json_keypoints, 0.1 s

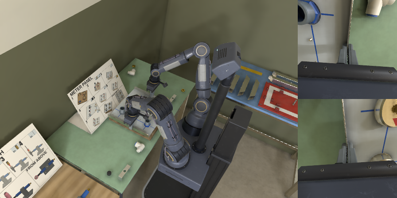R 412 -189 70, 0 0 -100, 0 100 0, 2. L 383 133 72, 1 0 -100, 0 100 0, 2. Base. Camera -79 997 1296, 28 -65 -70, -87 -48 10
{"right": {"points": [412.2, -189.0, 189.9, 411.7, -199.8, 69.9, 411.7, -177.9, 70.0]}, "left": {"points": [381.8, 133.4, 191.8, 382.9, 144.2, 71.8, 382.8, 122.4, 71.8]}, "base": [0.0, 0.0, 0.000]}

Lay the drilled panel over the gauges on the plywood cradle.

{"right": {"points": [411.9, -188.5, 190.3, 411.2, -210.7, 70.3, 411.3, -165.8, 70.4]}, "left": {"points": [381.3, 134.2, 192.2, 382.5, 156.3, 72.2, 382.3, 111.4, 72.3]}}
